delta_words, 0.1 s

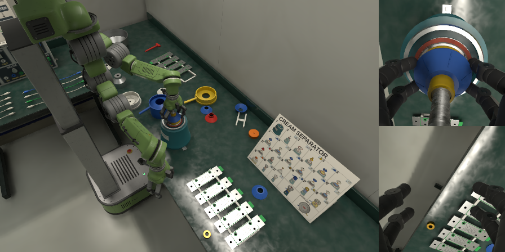R -135 932 462, 0 100 0, 42 0 91, 79, tips 19 -47 147, 18 48 147, -18 48 147, -18 -48 147. L -106 958 860, -4 100 0, 82 4 57, 63, tips 18 40 146, 18 -39 144, -18 -38 144, -18 39 145. Base. Camera 1919, -2 77 64, 100 2 0

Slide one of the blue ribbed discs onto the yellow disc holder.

R right 0 close 1t500500500i500500500m500500500r500500500 L down 9 tipaway 0 close 15t500499500i500503500m500503500r500497500
